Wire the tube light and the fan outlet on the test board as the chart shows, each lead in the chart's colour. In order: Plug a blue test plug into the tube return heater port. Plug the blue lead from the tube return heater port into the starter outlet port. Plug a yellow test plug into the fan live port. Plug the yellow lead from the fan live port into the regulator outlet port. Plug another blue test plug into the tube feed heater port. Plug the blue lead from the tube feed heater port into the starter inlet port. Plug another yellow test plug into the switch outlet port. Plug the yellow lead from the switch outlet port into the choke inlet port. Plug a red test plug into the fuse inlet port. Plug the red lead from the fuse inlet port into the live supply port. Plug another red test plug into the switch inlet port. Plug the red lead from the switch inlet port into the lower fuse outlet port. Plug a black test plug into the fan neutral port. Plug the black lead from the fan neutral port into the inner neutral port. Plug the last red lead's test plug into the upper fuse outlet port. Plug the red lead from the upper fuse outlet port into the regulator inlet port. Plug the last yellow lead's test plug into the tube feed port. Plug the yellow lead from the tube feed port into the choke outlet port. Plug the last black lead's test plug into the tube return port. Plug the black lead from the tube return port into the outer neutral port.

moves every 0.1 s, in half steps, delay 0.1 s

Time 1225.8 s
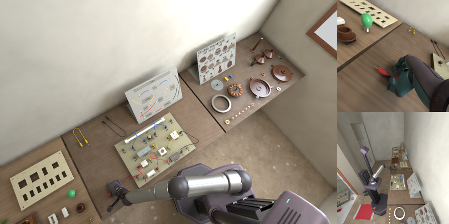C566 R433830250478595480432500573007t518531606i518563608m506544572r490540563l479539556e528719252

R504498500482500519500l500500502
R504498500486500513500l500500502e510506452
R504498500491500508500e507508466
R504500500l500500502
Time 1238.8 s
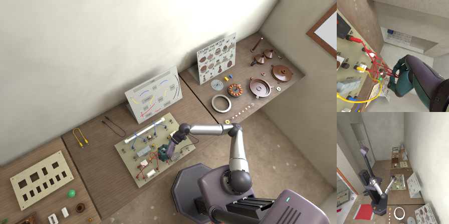C566 R503787302412545487515500401000t518535606i519556608m507545563r490544556l478542551e629775343

hold
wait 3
R504508498500498500500
R506518499e505502496
R508534503e509500496
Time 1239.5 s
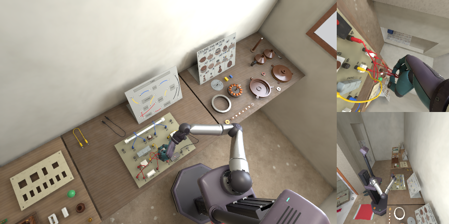C566 R504788302412545486515500401000t518535606i519556608m507545563r490544556l478542551e629776342

R506544504
R504552505e510500498
R502556506e506496499
R501556508
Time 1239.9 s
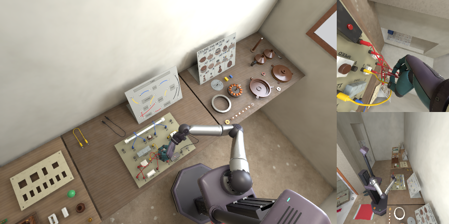C566 R504796303412545486515500401000t518535606i519556608m507545563r490544556l478542551e631776342

R498556512e498498501
R495554513e493496505
R489550515
R488546514e485498504
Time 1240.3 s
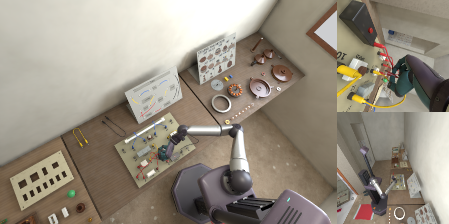C566 R503805306412545486515500401000t518535606i519556608m507545563r490544556l478542551e630775342

R488540512
R492532508
R494522502
hold
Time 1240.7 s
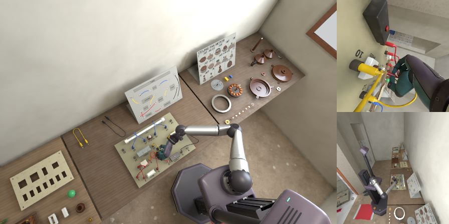C566 R501811307412545486515500401000t518535606i519556608m507545563r490544556l478542551e628776342

hold
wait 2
R499500498
R497502499
R496504500
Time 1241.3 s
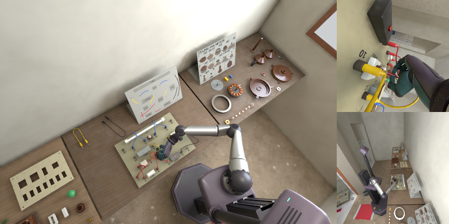C566 R501812307412545486515500401000t518535606i519556608m507545563r490544556l478542551e628777342

R496506500e493492505
R497506499
R499508498
R502508499
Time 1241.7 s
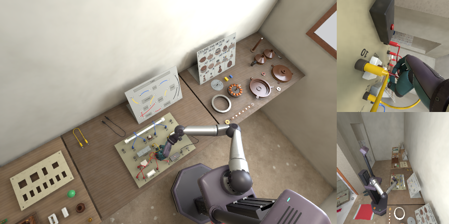C566 R500813307412546486516499401000t518535606i519556608m507545563r490544556l478542551e627776343

R502506499
R502506499
R501506497
R501508497
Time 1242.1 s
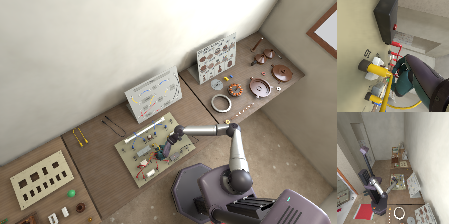C566 R500814307412545486515500401000t518535606i519556608m507545563r490544556l478542551e627777342

R502508499
R502508499e498498501
R502508499
Rt500507497i501492496e496490506
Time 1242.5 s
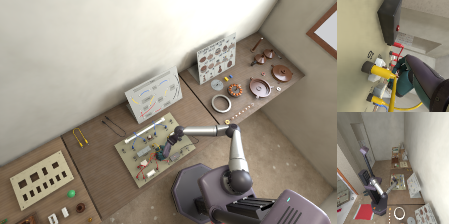C566 R500815307412545486515499401000t518535606i519556608m507545563r490544556l478542551e627777342

R500506500t501509496i502491495
R502498499t501510495i502490494e499502498
hold
hold
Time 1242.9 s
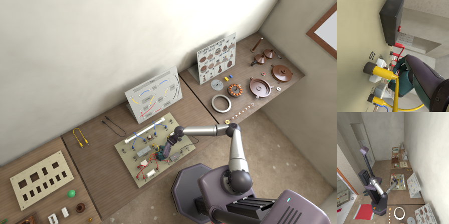C566 R500816307412546486515499401000t517535606i519556608m507545563r490544556l478542551e626776342

hold
hold
hold
Rt501508497i502492496
Rt501509496i502491495
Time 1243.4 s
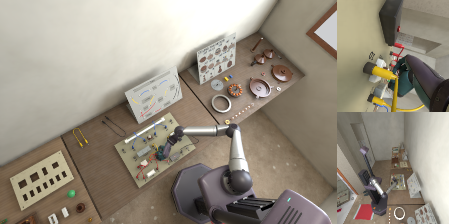C566 R500816307412546486515499401000t517535606i519556608m507545563r490544556l478542551e627777342

R502498499
R502500499t501511494i501488493
R502502499t501513493i502487492e498490505
R503506501t502515492i501484490
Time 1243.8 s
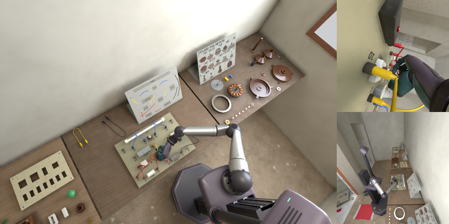C566 R500816307412545486515499401000t518536606i524557610m507545563r490544556l478542551e626776342

R502508504t502516491i498483488
Rt504518489i503481486
R502506499t504516490i504483488
R502508499t504518489i504481486
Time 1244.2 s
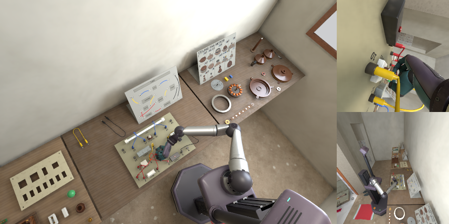C566 R500816307412545486515499401000t516537606i518556609m507545563r490544556l478542551e626776343

R502510499t504519489
hold
R502508499i504480486
R502508499
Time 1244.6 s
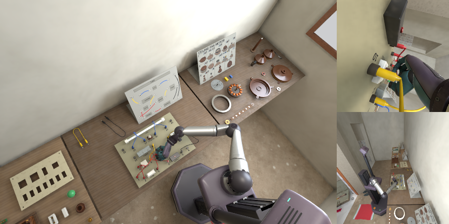C566 R500817307412545486515499401000t516537606i519556609m507545563r490544556l478542551e626776343

R502510499
R500510500
R500512500
R500512500e496498502
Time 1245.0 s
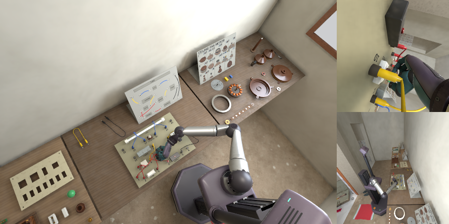C566 R501818307412545486515499401000t515537605i518556609m507545563r490544556l478542551e626776342

R500514500
R499516498
hold
R499514498
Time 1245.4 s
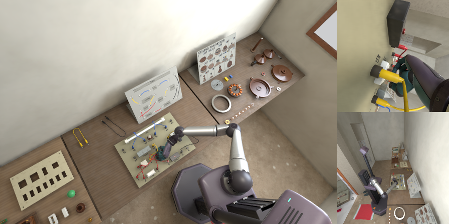C566 R501818307412545486515499401000t515537605i518556609m507545563r490544556l478542551e626776343

R499500498500500500500
hold
hold
hold
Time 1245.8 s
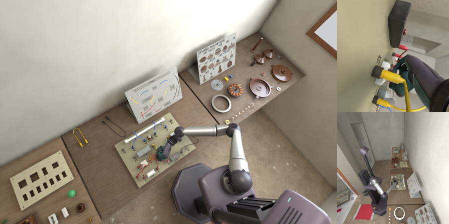C566 R501819307412546486515499401000t516537605i519556609m507545563r490544556l478542551e626776343

hold
hold
hold
hold
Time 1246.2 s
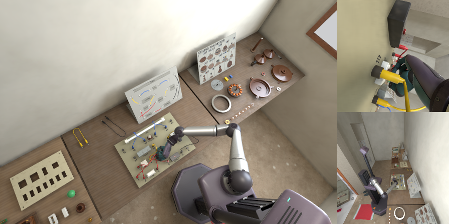C566 R501819307412545486515499401000t516537605i519556609m507545563r490544556l478542551e626776343

hold
R502500499
hold
R504502498
R504504498
R504506498
R502508499
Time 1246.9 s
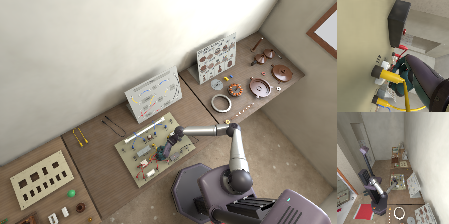C566 R501819307412545486515499401000t516537605i519556609m507545563r490544556l478542551e627776343

R502510499
R502512499e496496502
R502512499
R502512499
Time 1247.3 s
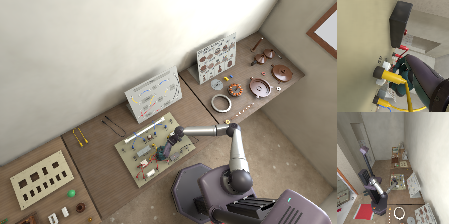C566 R501819307412545486515499401000t515537605i519556609m507545563r490544556l478542551e626775343

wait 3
R502504499t505517490i504481487
R501500497t504510494i503488491m500499503r500499502l500499501
R501498497t503499501i500500497m500499506r500498506l501498505
R502496499t503494502i500507499m500498509
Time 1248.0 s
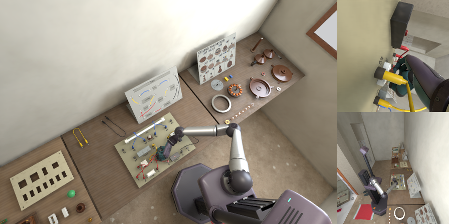C566 R501819307412545486515499401000t515537605i518556609m507545563r490543556l478542551e626775343

R506494499t502493502i499508499m500500505l500499504
R509488501t501493501i499507500r500500502
R511468500t500497500i499503500m499501503r500500502l500500502
R513444501i500500501
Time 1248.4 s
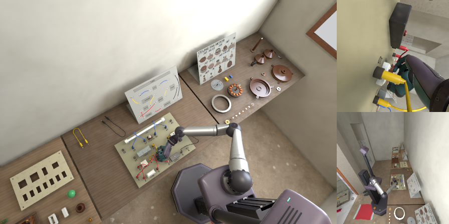C566 R502818308412545486515499401009t518530607i518565608m507544571r490542562l478540556e628774343

R515410500t500501499i500499500r500500502
R517384499r500500502l500500501
R514372496m500500501l500500501
R509378496r500499501
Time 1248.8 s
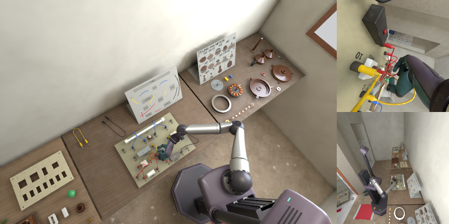C566 R504804308412545486515499401009t518530606i518564608m506544574r490542565l478540558e631763346

R505414496
R503452497r500499501l501499501
hold
hold
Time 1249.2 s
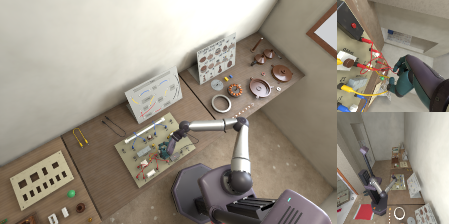C566 R505790308412546486515499401008t518530606i518564608m506544574r490540566l479540559e632757347

hold
R502500499
hold
hold
R502500499
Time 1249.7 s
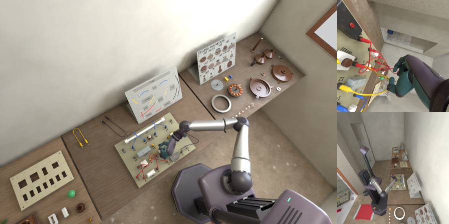C566 R505790308412545486515499401008t518530606i518564608m506544574r490540566l479539559e632757347

hold
R502500499
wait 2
R502482504501504497500
R500462511501510493500
R502432521503518488500
R502416530504524483500
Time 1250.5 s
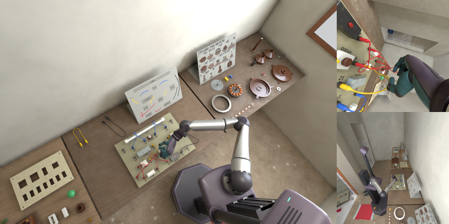C566 R505787309413547489512499401008t518530606i518564608m506544574r490540566l479539559e632751347

R502414536502530480500
R501426543501534478500
R499444548499538478500
R498460551498538479500
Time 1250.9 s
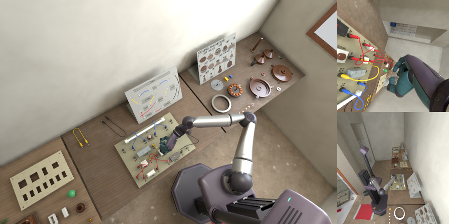C566 R505774316418558504495500400008t518530606i518564608m506544574r490540566l479539559e634732347

R499470553496540480500
R499476555495540478500
R498480555495540478500
R496482556493540479500
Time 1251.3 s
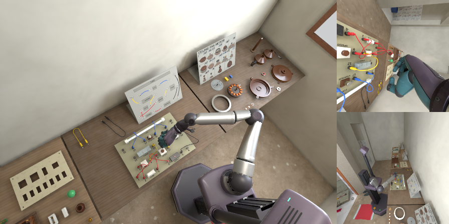C566 R505770325427566518475500403008t518530606i518564608m506544574r490540566l479539559e634720344

R496484561492540482500
R497486564492540482500
R500488565490540482500
R500490565490540482500
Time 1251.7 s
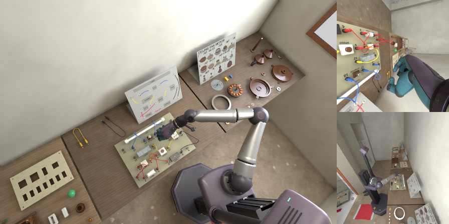C566 R505768337443576531452500413008t518530606i518564608m506544574r490540566l479539559e630704339

R497490564489540485500
R497490564489540485500
R496492563491536489500
R496494556492532491500
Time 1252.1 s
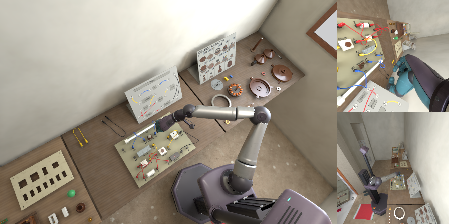C566 R505767348459583537433500426008t518530606i518564608m506544574r490540566l479539559e624695335

R497496545492526492500
R498496531495518493500
R499496518497512497500
hold
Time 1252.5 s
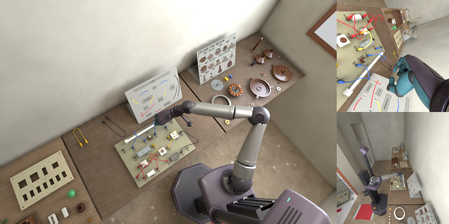C566 R504767355468586539423500436008t518530606i518564608m506544574r490540566l479539559e621692333

hold
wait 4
R503498497
hold
hold
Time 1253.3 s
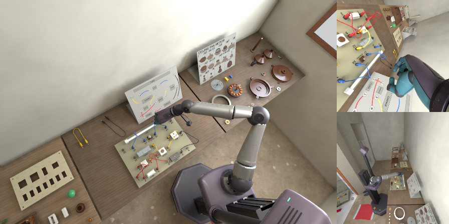C566 R504767356469587539422500437008t518530606i518564608m506544574r490540566l479539559e621692333

hold
hold
B499504500
B497512500
B495521500
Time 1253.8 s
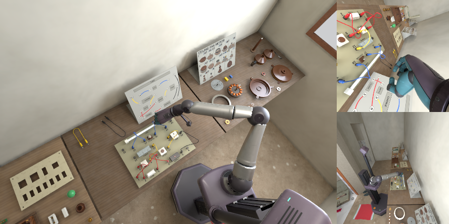C566 R503766355468587539422500437008t518530606i518564608m506544574r490540566l479539559e619692332

B492530500
B490538500
B489545500
B487551500
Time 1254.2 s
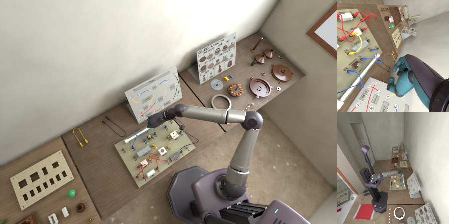C566 R490766346468587539422500437008t518530606i518564608m506544574r490540566l479539559e606692324

B486557499
B484562499
B484565500
B483568500
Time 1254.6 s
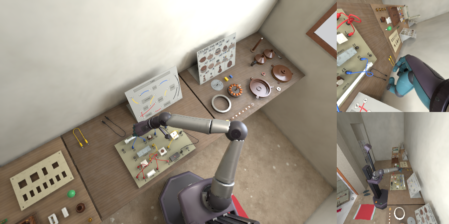C566 R467766332469587539422500437008t518530606i518564608m506544574r490540566l479539559e584692309

B483569500
B482569499
B482568500
B483567500
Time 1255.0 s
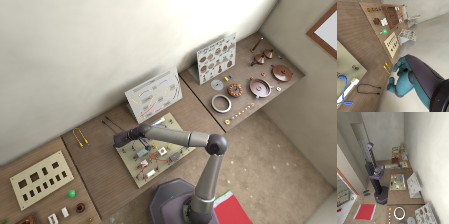C566 R442767315469587539422500438008t518530606i518564608m506544574r490540566l479539559e558692293

B484564500
B486559499
B487553499
B488547500
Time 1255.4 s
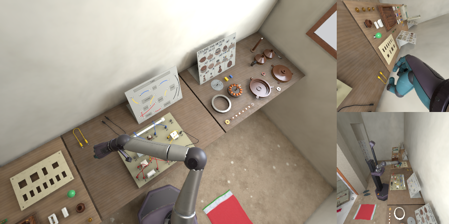C566 R420767302469587539422500438008t518530606i518564608m506544574r490540566l479539559e537692279

B489541500
B492533500
B494525500
B496516500
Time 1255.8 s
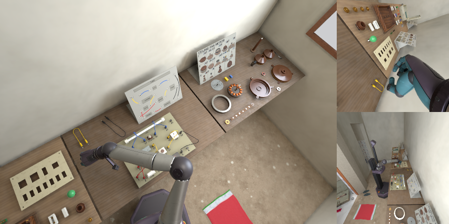C566 R408767294469587539422500438008t518530606i518564608m506544574r490540566l479539559e526692272

B498508500
hold
hold
hold
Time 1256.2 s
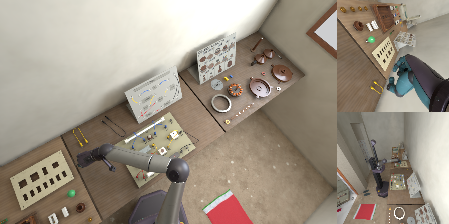C566 R406767292469587539422500438008t518530606i518564608m506544574r490540566l479539559e522692269

hold
hold
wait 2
R502504499e500508500
R502518499e498522501
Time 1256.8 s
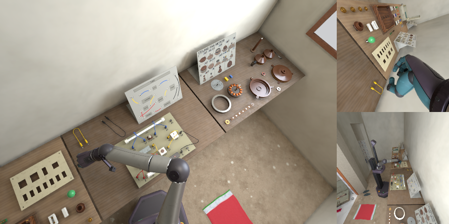C566 R405767292469587539422500438008t518530606i518564608m506544574r490540566l479539559e522692269

R502538499e498540501
R501554497e499554503
R501568497e498562505
R503564497e500560504
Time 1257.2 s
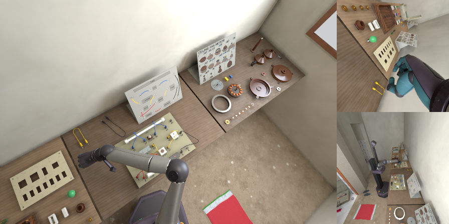C566 R405773292469587539422500438008t518530606i518564608m506544574r490540566l479539559e522700269

R504558498e499556503
R504550498e500554500
R502550499e500556500
R502546499e499554498
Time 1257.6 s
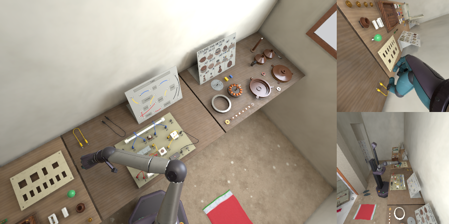C566 R405783292469587539422500438008t518530606i518564608m506544574r490540566l479539559e522709270

R502536499e501546497
hold
hold
hold
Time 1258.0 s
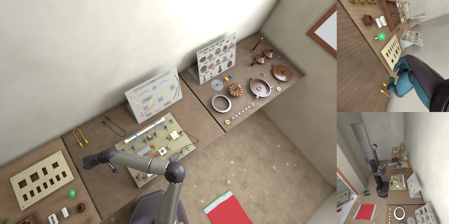C566 R405789292469587539422500438008t518530606i518564608m506544574r490540566l479539559e522714269

hold
R494506511
R482514525
R466526547
